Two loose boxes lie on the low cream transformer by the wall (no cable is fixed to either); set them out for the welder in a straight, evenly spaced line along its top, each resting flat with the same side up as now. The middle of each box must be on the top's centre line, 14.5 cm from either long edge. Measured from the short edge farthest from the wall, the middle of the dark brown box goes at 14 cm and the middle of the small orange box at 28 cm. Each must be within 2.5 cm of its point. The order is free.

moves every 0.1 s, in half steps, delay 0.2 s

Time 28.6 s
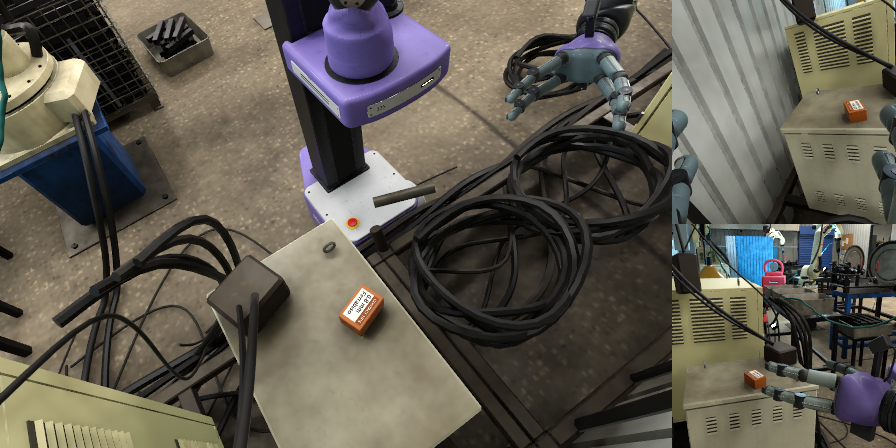C557 R572613366448507415419525552126t518426647i518574647m482574647r482426647e568536435

hold
R495500496497504495500t500506500i500494500m500494500r500506500
R484504489493510488500t500512500i500489500m500489500r500511500
R474508480487518480500t500511500i500489500m500489500r500511500
R465510476483524472500t500509499i500490499m500490499r500510499
R458512472481528466500t500506500i500489500m500489500r500511500
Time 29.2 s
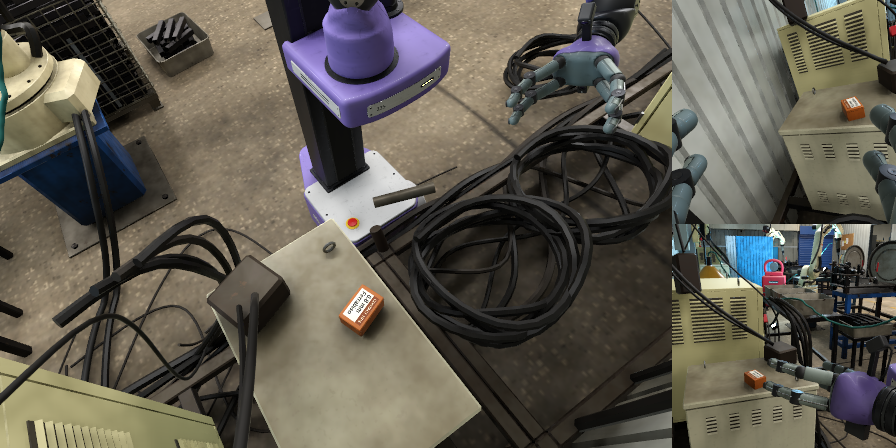C557 R569614364444507418423532556113t518436647i518565647m482565647r482435647e568537434

R453512466479530463500t500505500i500489500m500489500r500511500
R453512466478530461500t500505500i500488500m500488500r500512500
R453512466478532461500t500507500i500496500m500496500r500504500
R451512468478532461500t500508500i500496500m500496500r500504500
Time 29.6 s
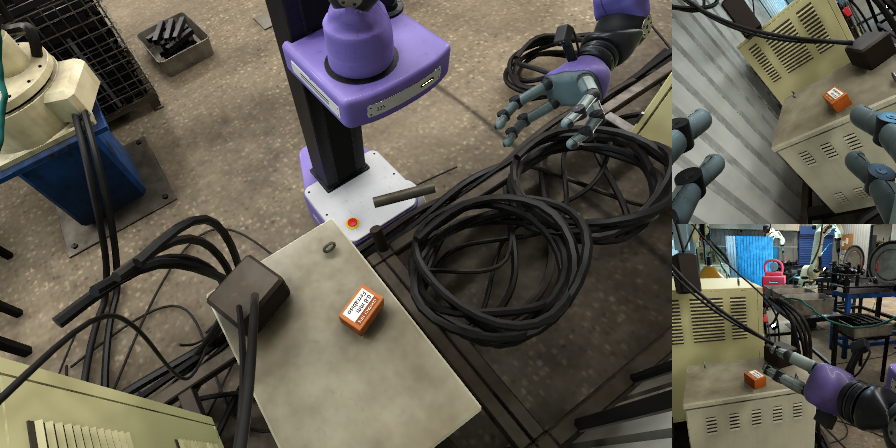C557 R560617358429512430448559562091t518444647i518551647m482551647r482449647e569539429

R451512466478532461500t500508500i500497500m500497500r500503500
R451512468478532461500t500502500i500489499m500489499r500511499
R451512466478532461500t500498500i500498500m500498500r500502500
R451510466478532461500t500499500i500499500m500499500r500501500
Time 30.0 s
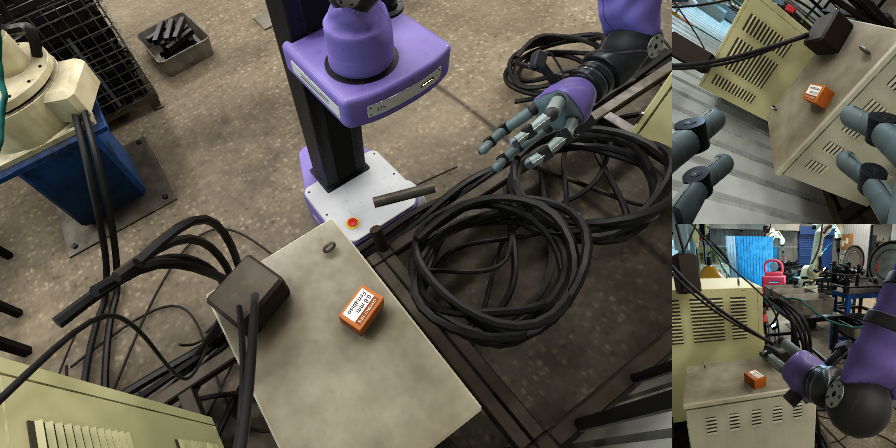C557 R549620351419524446485580558076t518453647i518545647m482545647r482455647e566538421

R451510468478532461500t500503500i500503500m500503500r500497500
R451510468477530463500i500502500m500502500r500498500
R449512467477530463500
R451512468478532461500
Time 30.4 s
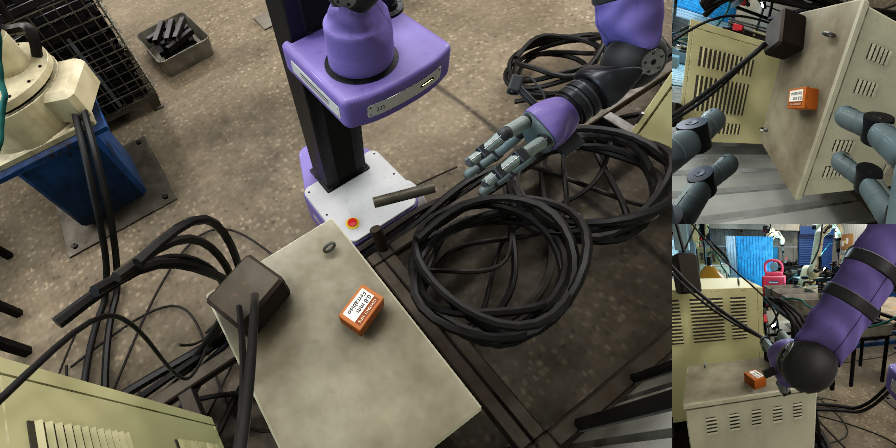C557 R538623344417540460522588542073t518454647i518543647m482543647r482457647e560535414

R449510467478532461500
R449510467478532461500
R449510467478530461500
R449512467478530461500
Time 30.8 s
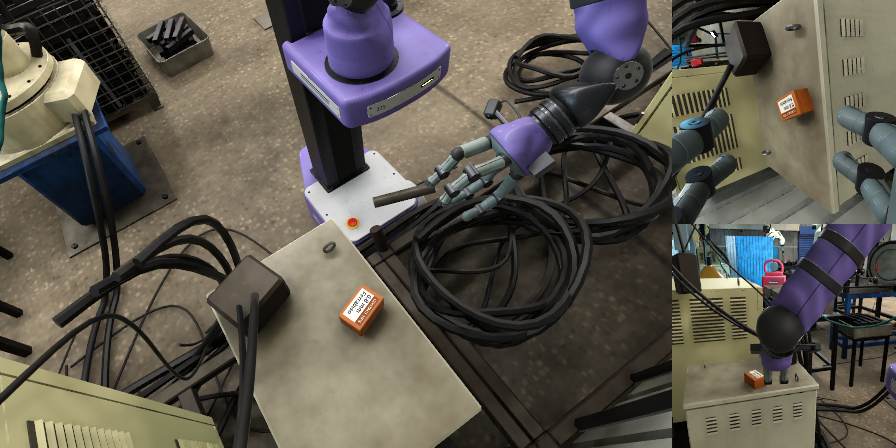C557 R527626337423557471555582517073t518455647i518544647m482544647r482456647e553530408

R448512469478532461500
R448512469478532461500
R448514469478530461500
R449514467476532460500
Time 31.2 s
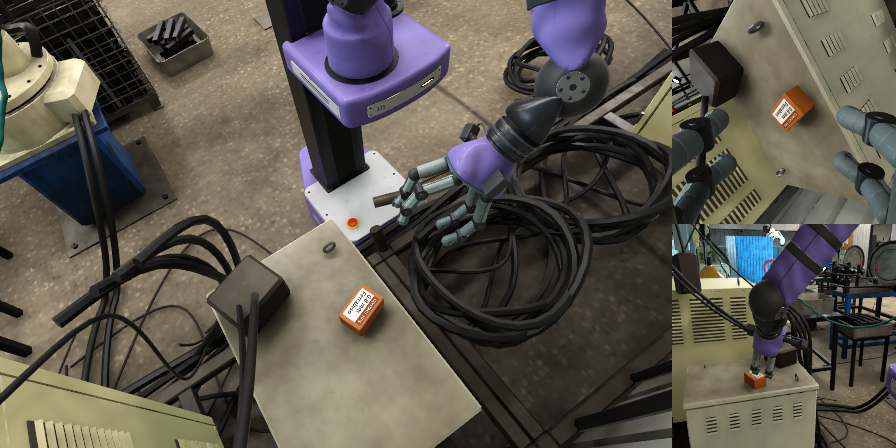C557 R516630330437574477577562488073t518455647i518544647m482544647r482456647e543525403

R450516470476532460500
R452518470478530461500
R452522470478530461500
R458524474481528466500
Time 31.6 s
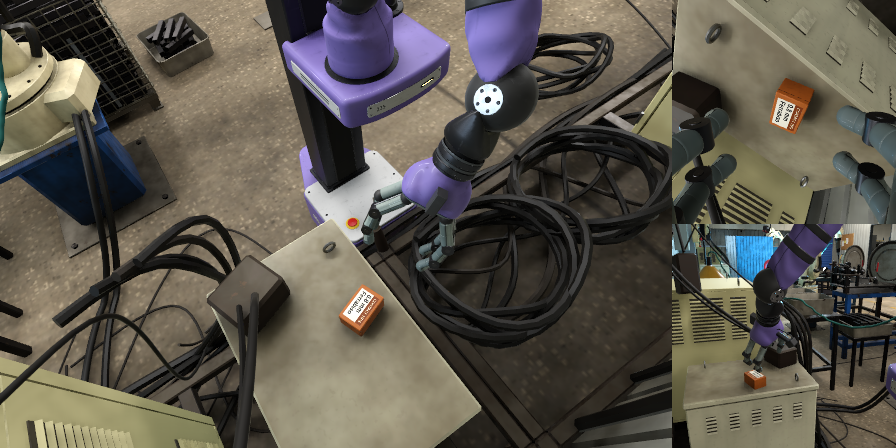C557 R505634323455586476585533459073t518455647i518544647m482544647r482456647e532522399

R465524478483522472500
R474526482487516480500
R483526487494510486500
R492518492496504493500
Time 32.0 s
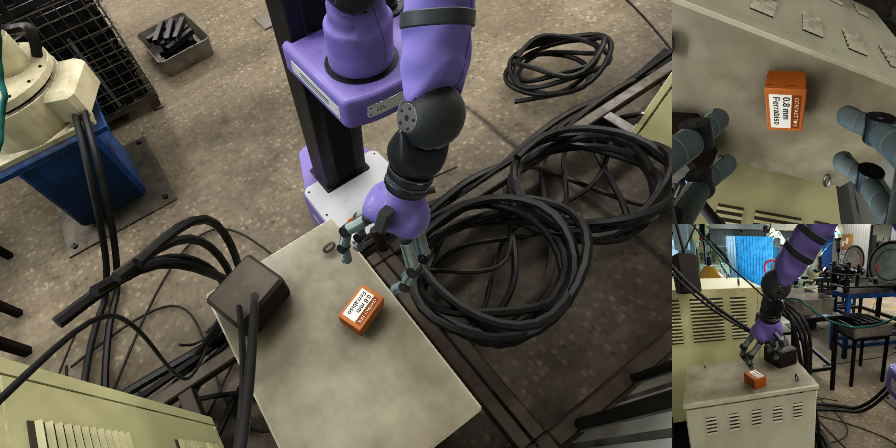C557 R497639318471591470580505440073t518455647i518544647m482544647r482456647e522521393

hold
R499502502500500500500
R500500500
hold
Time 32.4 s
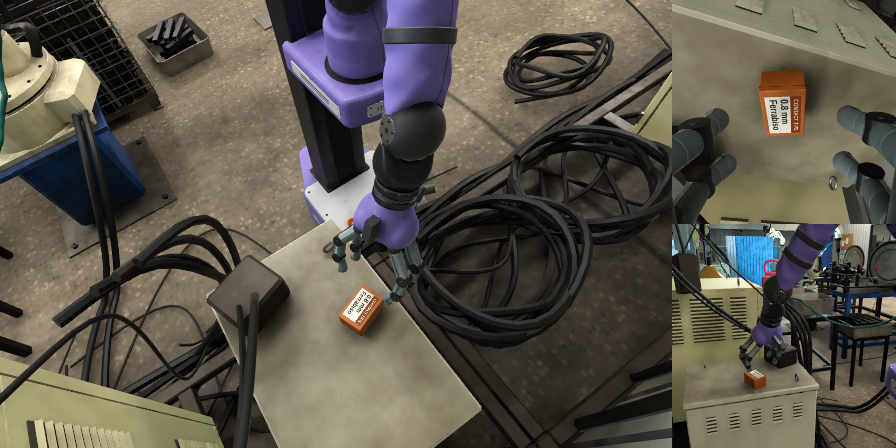C557 R495643316474591469578500437073t518455647i518544647m482544647r482456647e519522390

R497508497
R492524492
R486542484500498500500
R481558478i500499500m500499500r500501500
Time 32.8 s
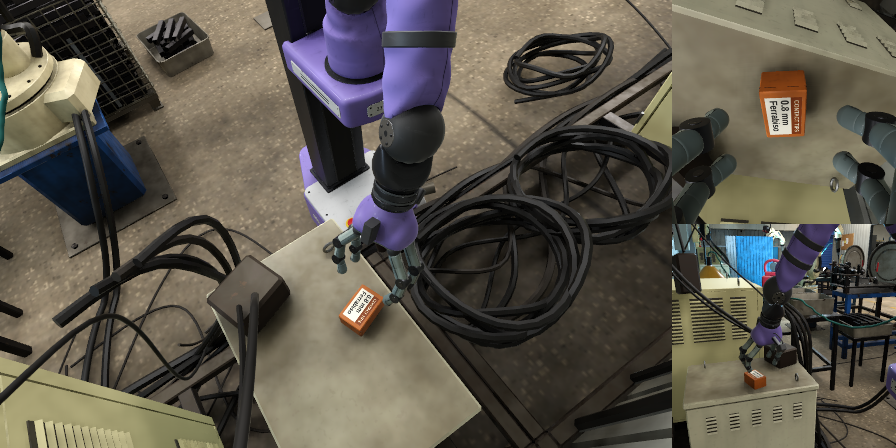C557 R495644316474591469578500437073t518455647i518544647m482544647r482456647e519523389

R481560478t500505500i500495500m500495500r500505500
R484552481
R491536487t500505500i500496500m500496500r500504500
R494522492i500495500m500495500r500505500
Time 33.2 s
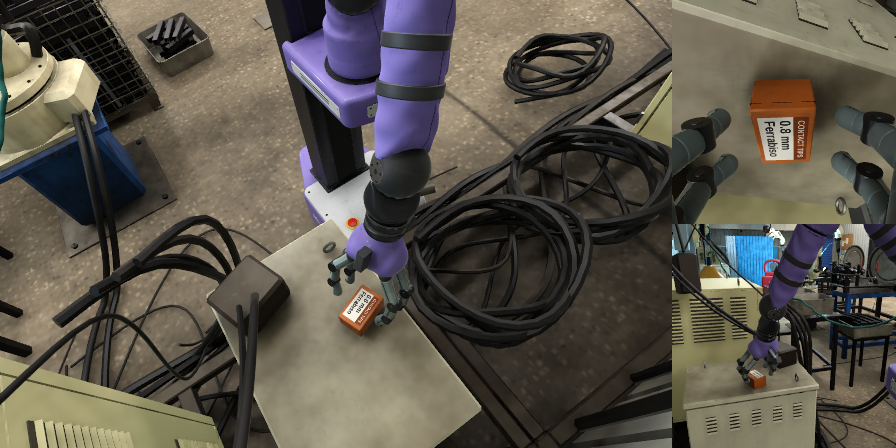C557 R491656311475592469578501438068t518458647i518542647m482542647r482458647e519531380

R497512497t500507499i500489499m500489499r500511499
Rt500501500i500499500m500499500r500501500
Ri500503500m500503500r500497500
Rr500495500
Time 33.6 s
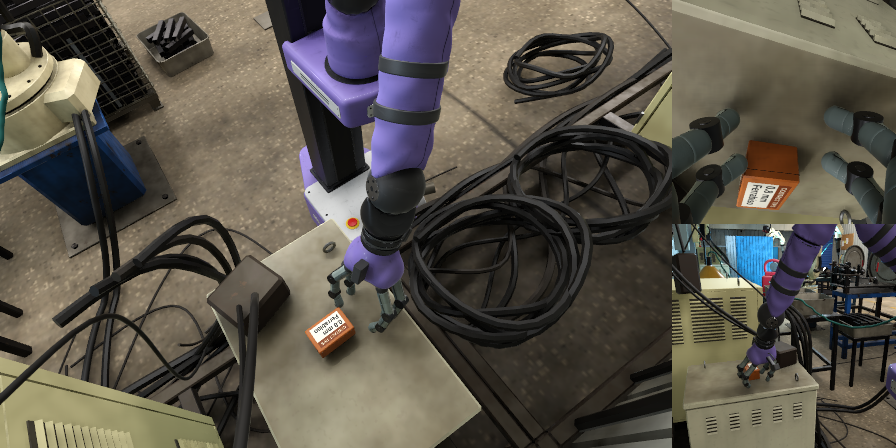C557 R490661310475592469578500438053t518464646i518533646m482533646r482466646e519535376

Rt500500499i500501500m500501500r500499500
R497498497500506500500t500495500i500506500m500506500r500495500
R493496494500518500500t500494500r500494500
R487494488500526500500r500495500
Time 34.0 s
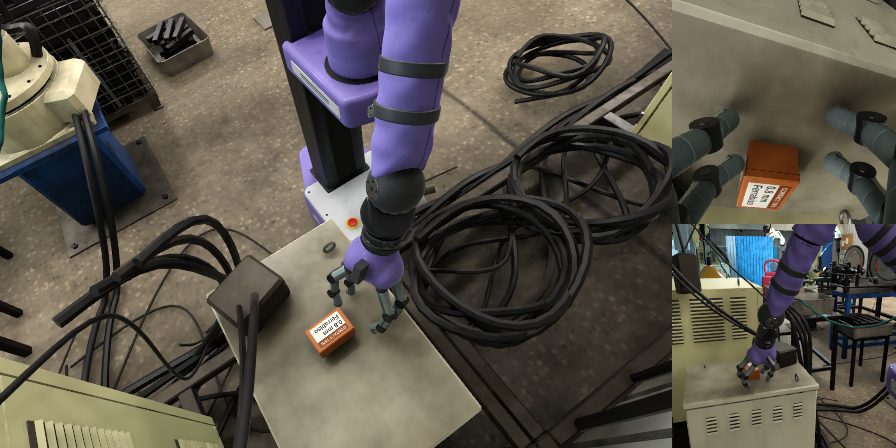C557 R490661310474592469578500437059t518462646i518538646m482538646r482462646e519535375

R478490483498528499500
R467492478498526499500
R462496473499522502500
R464502473499514502500
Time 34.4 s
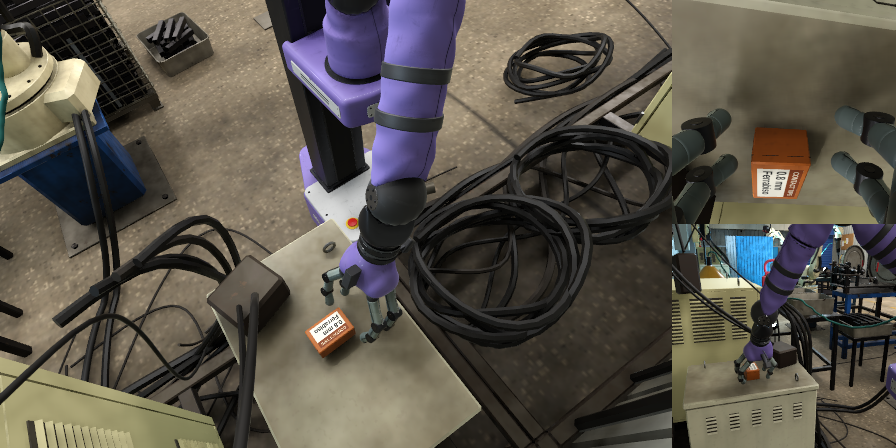C557 R486659307469591473565499424070t518457647i518543646m482543646r482457646e520537374

R469508477500506500500t500501500i500499500m500499500r500501500
R476508483
R484506489t500508499i500489499m500489499r500511499
R493504496t500503500i500497500m500497500r500503500
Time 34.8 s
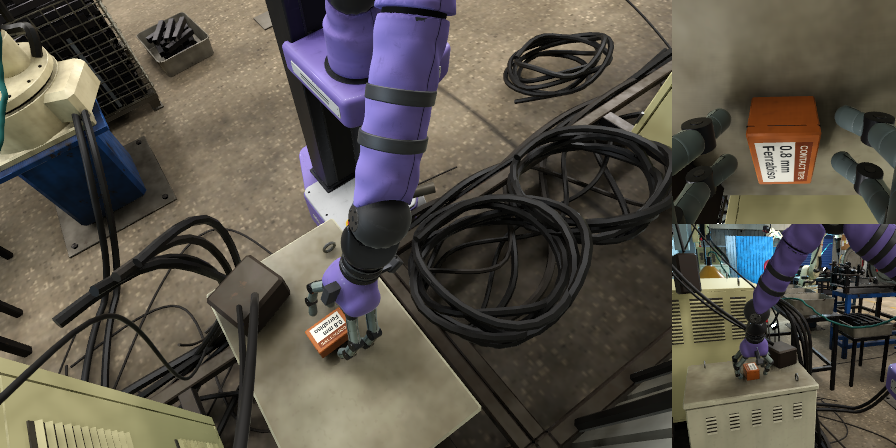C557 R478660301467591477557500418070t518457647i518543646m482543646r482457646e516541370

Rt500506500i500492500m500492500r500508500
Rt500500501i500502501m500502501r500499501
R500498500
Ri500503500m500503500r500497500
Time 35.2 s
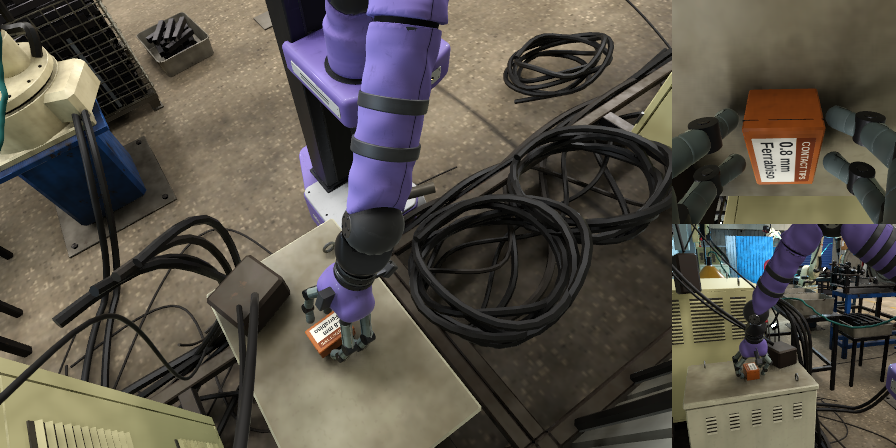C557 R477661300467591476558500418056t518463646i518535646m482535646r482464646e514542369

hold
Rt500504500i500496500m500496500r500504500
Rt500505500i500495500m500495500r500505500
Rt500505500i500495500m500495500r500505500
Rt500506500i500495500m500495500r500505500
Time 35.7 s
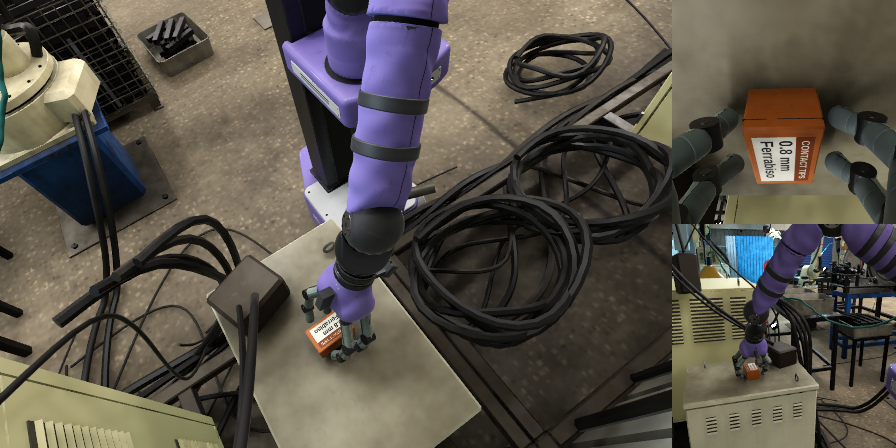C557 R477661300467591476558500418059t518463647i518538647m482538647r482462647e514542369

Rt500506500i500495500m500495500r500505500
Rt500506500i500495500m500495500r500505500
Rt500503500i500495500m500495500r500505500
Rt500500499i500499500m500499500r500505500
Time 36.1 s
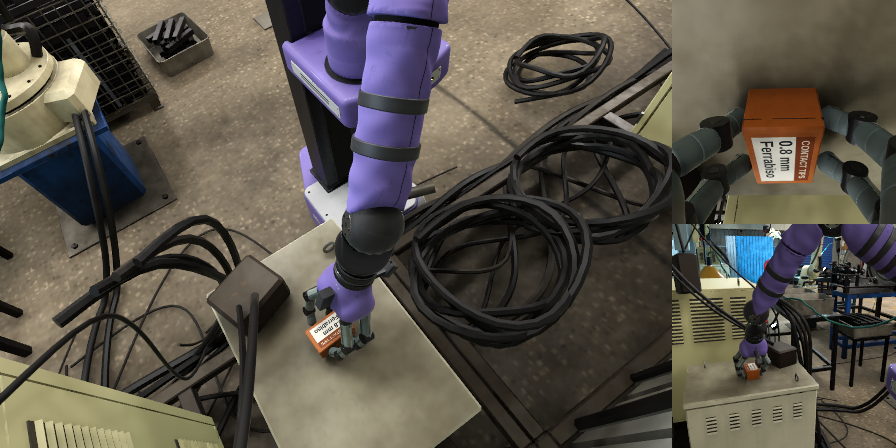C557 R477661300467591476558500418045t518470647i518531647m482531647r482469647e514542369

Rt500506499i500494499m500494499r500506499
Rt500512497i500486496m500486496r500513496
Rt500516495i500479493m500479493r500520493
Rt500515495i500478493m500478493
R501496498r500519494
R501490496m500479494
R503480490
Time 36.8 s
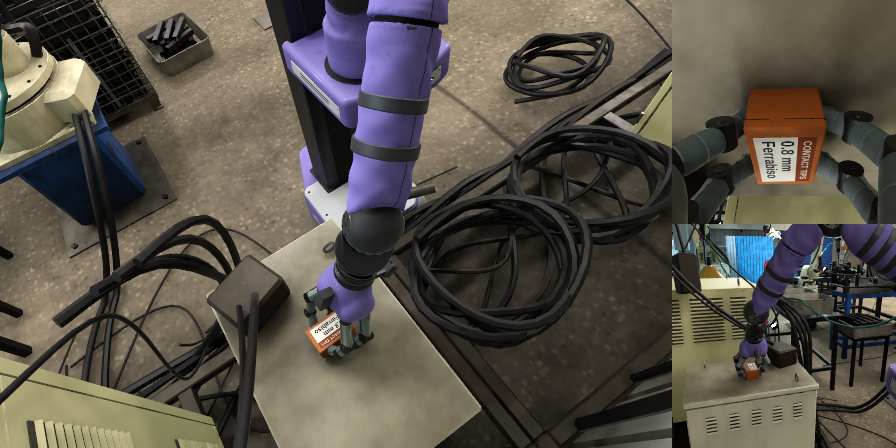C557 R477661300467591476558500418039t518473647i518529646m482528646r482473646e514542369

R508474477500502500500
R514472464500504500500
R520484452499506502500
R522496444499506502500
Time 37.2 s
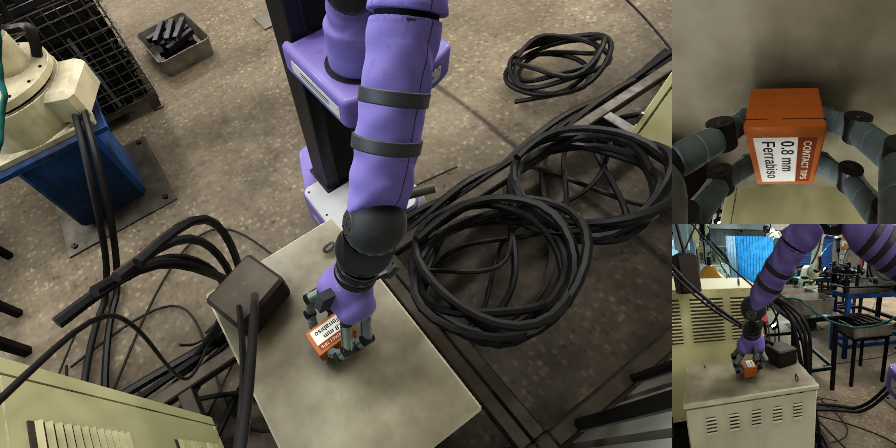C557 R478657298467591476557500418039t518473647i518529646m482528646r482473646e514542369

R520508450500504500500e513542477
R514512464498504499500e512536480
R510514478
R506512487
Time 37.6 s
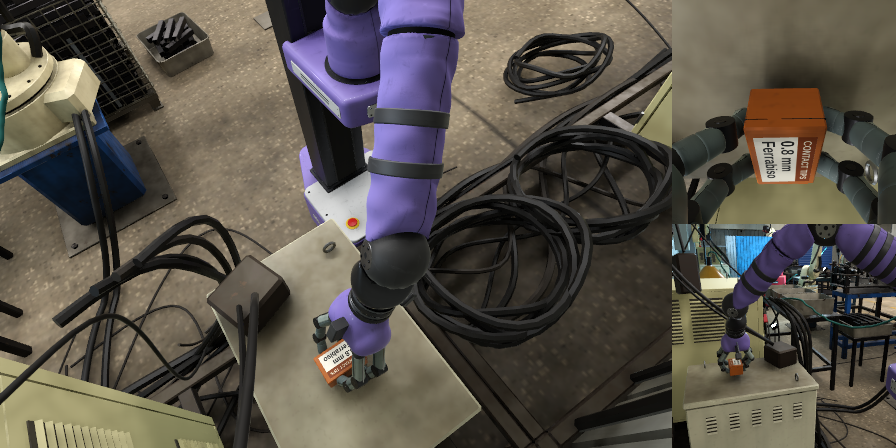C557 R482656287465591478554500416039t518473647i518529646m482528646r482473646e516548365

R502506494
hold
hold
hold
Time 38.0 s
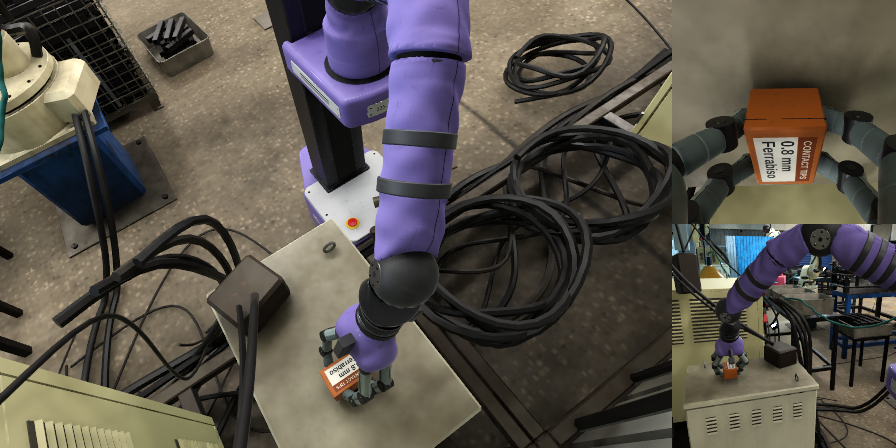C557 R483659283465591478553500415039t518473647i518529646m482528646r482473646e517553363

hold
R500504500
R500510500
R500510500
R500506500
hold
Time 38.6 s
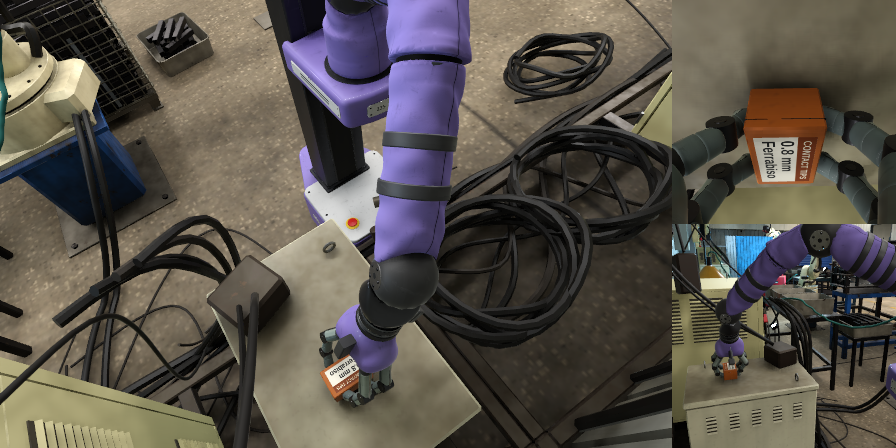C557 R483660283465591478553500415039t518473647i518529646m482528646r482473646e517553363

hold
R499502502t500511497i500484496m500484496r500514496
Rt500504499i500494499m500494499r500505499
R500500500502500501500t500499500i500501500m500501500r500499500
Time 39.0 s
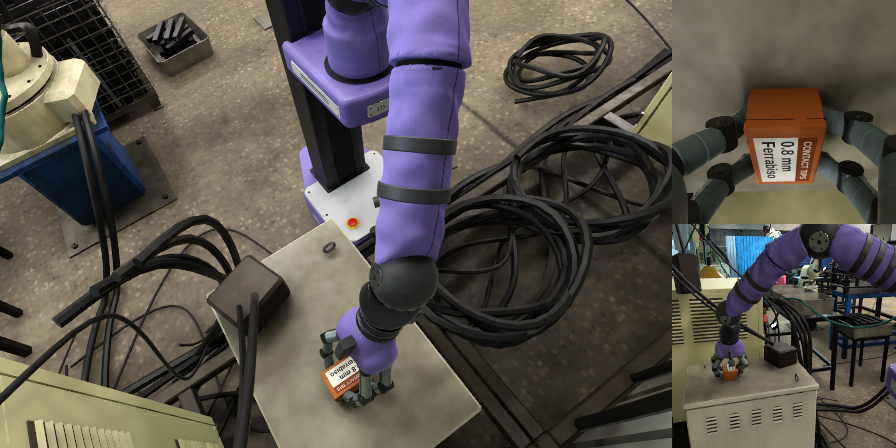C557 R483661283465591478553500415039t518473646i518529646m482528646r482473646e517554362

Rt500499500i500501500m500501500r500499500
Rt500498500i500501500m500502500r500499500
Rt500498500i500502500m500502500r500498500
Rt500494500i500505500m500505500r500494500
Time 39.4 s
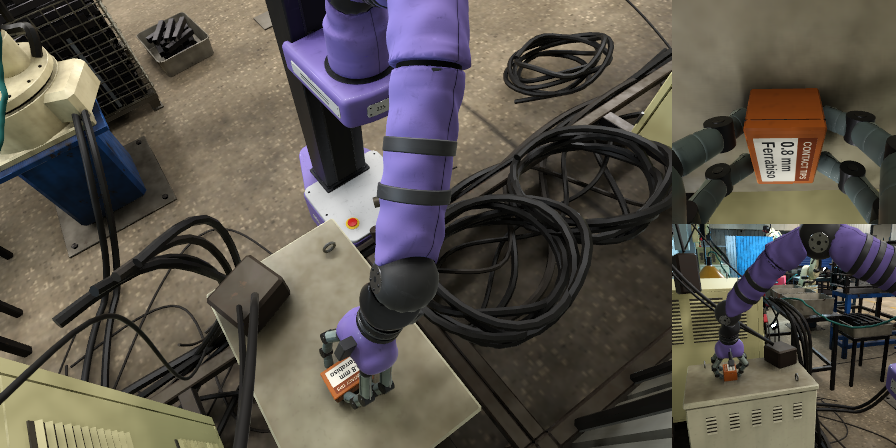C557 R483661283465591478553500415044t518471647i518531647m482531647r482471646e517554362

Rt500493500i500507500m500506500r500493500
Rt500494500i500505500
Ri500502500
R499498502t500498500i500501500m500502500r500497500
R505486504t500495500i500504500m500505500r500495500
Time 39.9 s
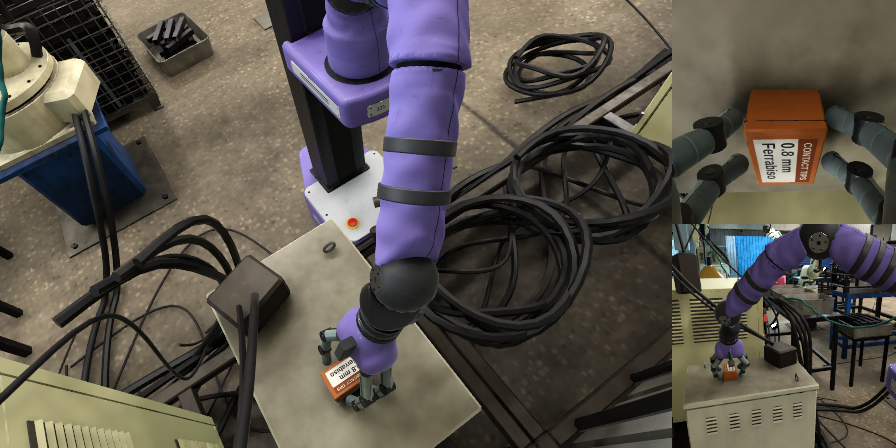C557 R483661283465591478553500415056t518464647i518537647m482536647r482465646e517554362

R510472507r500495500
R513452514
R512438518i500502500
R505432518
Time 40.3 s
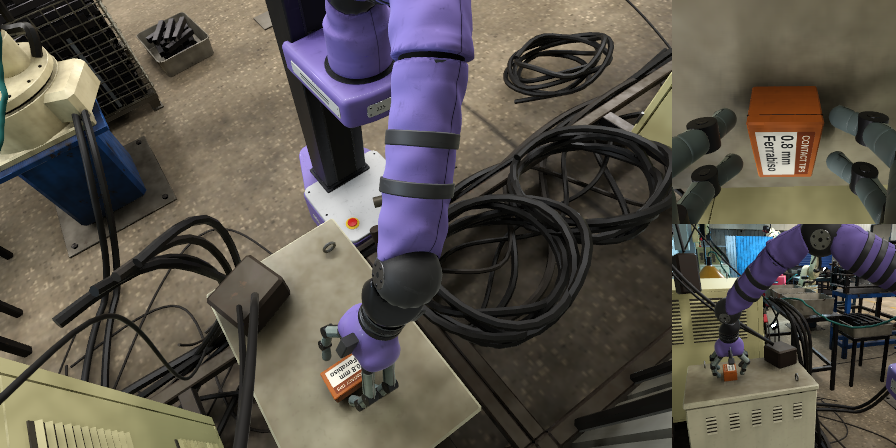C557 R484658284465591478553500415064t518460647i518540647m482540647r482460646e517552364

R495434517
R489446516
R490460512
R494480507
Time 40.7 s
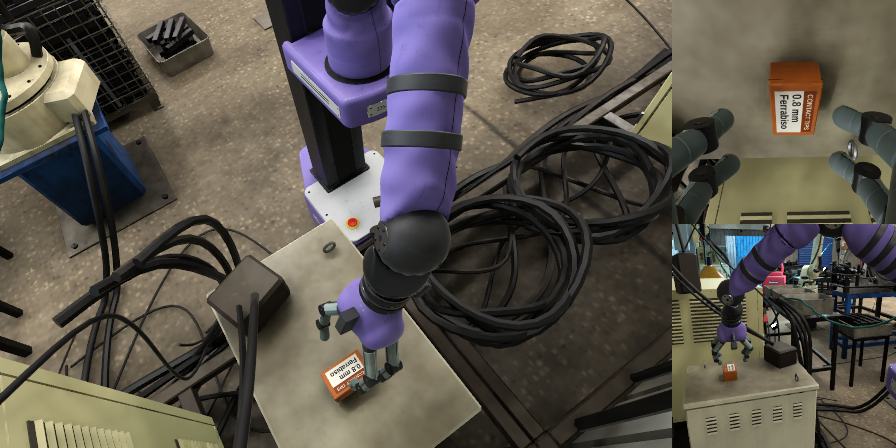C557 R485644288465591478553500415067t518459647i518541647m482541647r482459646e518542370

hold
hold
R487498517500496500500t500497500i500503500m500503500r500497500
R471494536501490502500t500492500i500508500m500509500r500492500
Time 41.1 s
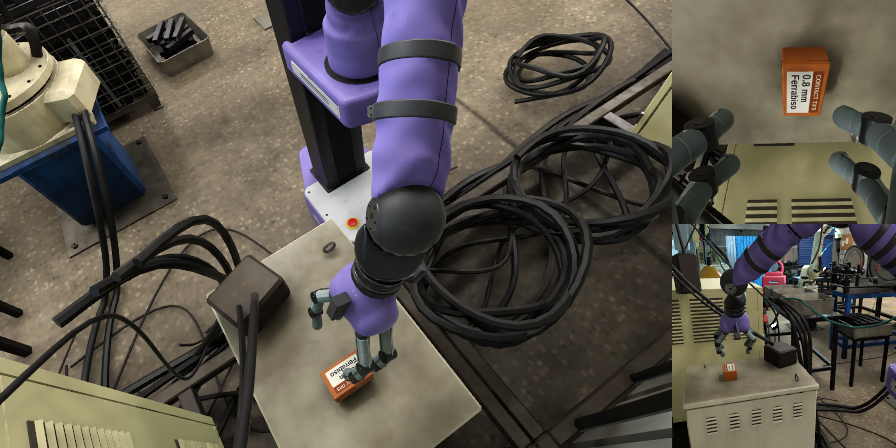C557 R484639289465591478553500415067t518459647i518541647m482541647r482459646e516538373

R456490554505486504500t500487500i500513500m500513500r500487500
R446490566507482506500t500484500i500516500m500516500r500483500
R439488577507480506500t500488500i500513500m500512500
R436488582509478507500t500493500
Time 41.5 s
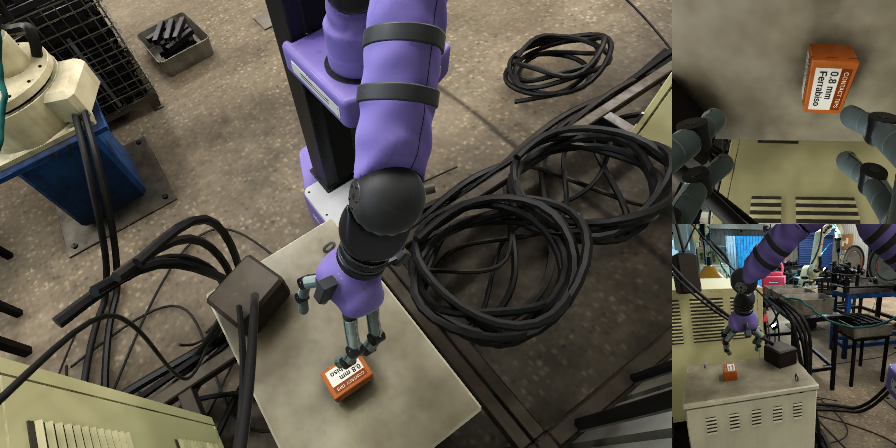C557 R479638296465591477559503419082t518450647i518549647m482549647r482451647e514533377

R432490581509478507500
R435492577509480507500
R443494569507484506500
R453496556505486504500
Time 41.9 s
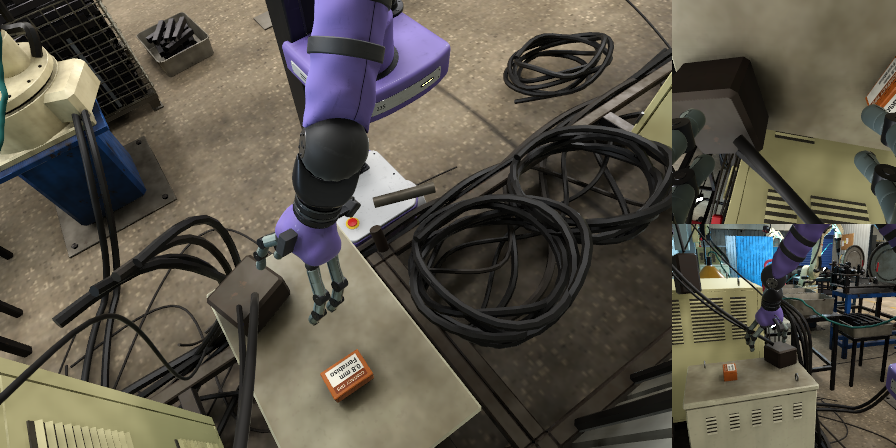C557 R465636313464590476571510430107t518438647i518561647m482561647r482439647e507523386

R468502535503490503500
R476508520504494501500
R487508509
hold
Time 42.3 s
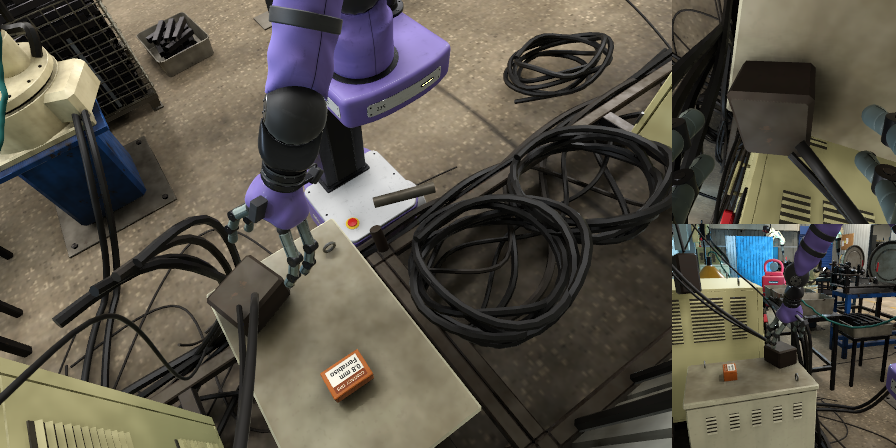C557 R454635326464590476578515439107t518438647i518561647m482561647r482439647e501518392

hold
hold
R493516496
R486534490499500502500
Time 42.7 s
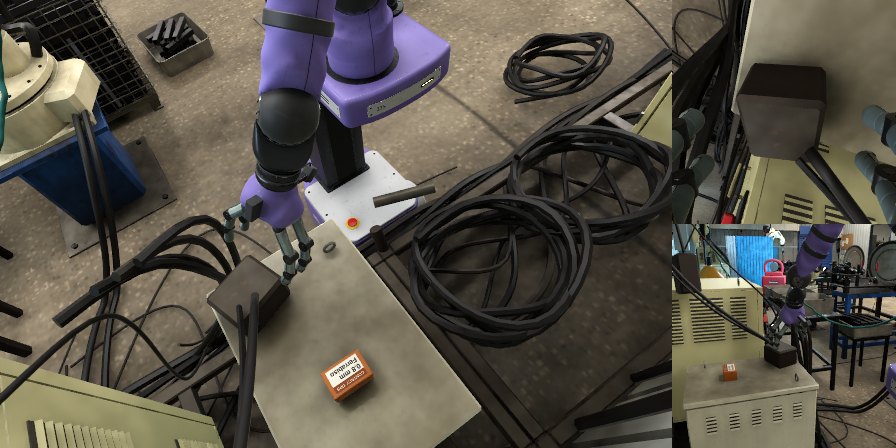C557 R453636327464590476578515440107t518438647i518561647m482561647r482439647e500518392

R478552483
R474564482
R475560485
R480548488t500501500i500499500
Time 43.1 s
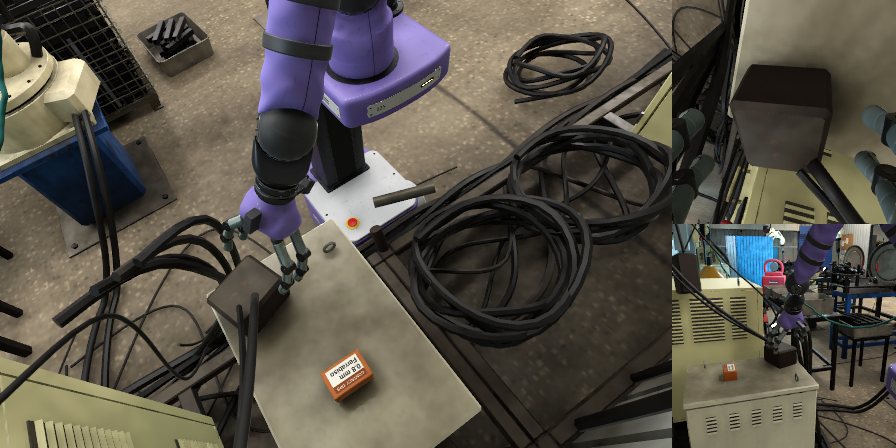C557 R450643325463590476578516440107t518438647i518561647m482561647r482439647e499522385

R488532492
R491520495
R497508497
hold
